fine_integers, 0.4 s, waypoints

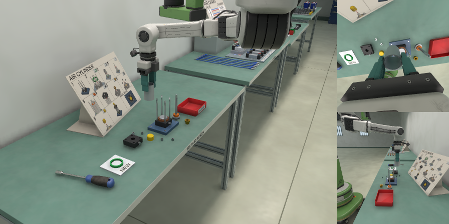R 872 -79 207, 0 0 -100, 28 -96 0, 45. Base. Camera -52 676 684, 65 -61 -45, -68 -73 1
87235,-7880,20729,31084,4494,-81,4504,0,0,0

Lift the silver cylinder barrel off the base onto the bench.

90210,-3937,11959,31077,4494,32,3506,2,4,-1
